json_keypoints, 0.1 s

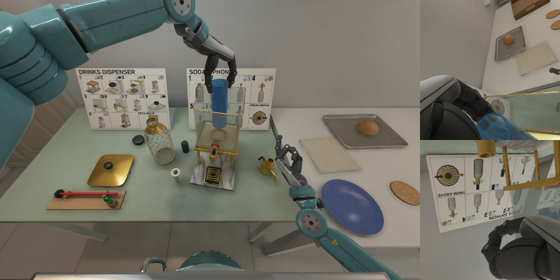R 450 -278 990, 72 -43 55, 65 71 -28, 0, tips 33 78 94, 29 110 121, 5 40 64. L 573 -33 1112, -10 -4 -99, -50 87 1, 48, tips 15 -11 124, 21 -74 125, 4 -74 125. Base. Head 0 50. Camera 141 0 1370, 64 0 -77, 0 -100 0
{"right": {"points": [363.5, -226.2, 924.5, 443.1, -285.5, 992.8, 456.0, -271.3, 987.1], "thumb": [32.9, 78.2, 94.2], "index": [28.6, 109.7, 121.2], "middle": [5.1, 39.8, 64.0]}, "left": {"points": [584.9, -27.9, 1231.1, 555.9, -3.2, 1112.3, 590.1, -62.4, 1111.3], "thumb": [14.5, -10.8, 124.5], "index": [20.5, -74.0, 125.3], "middle": [4.0, -74.3, 125.3]}, "base": [0.0, 0.0, 0.000], "head": [0.000, 0.874]}

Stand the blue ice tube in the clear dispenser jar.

{"right": {"points": [363.5, -226.0, 924.7, 443.0, -285.3, 993.0, 455.9, -271.1, 987.4], "thumb": [32.9, 78.1, 94.1], "index": [28.9, 109.9, 121.0], "middle": [5.0, 39.9, 63.9]}, "left": {"points": [585.0, -26.8, 1198.1, 559.6, -8.7, 1079.2, 586.4, -55.0, 1078.4], "thumb": [15.3, -32.4, 121.5], "index": [19.8, -59.7, 122.4], "middle": [4.1, -66.7, 123.0]}, "base": [0.0, 0.1, 0.000]}
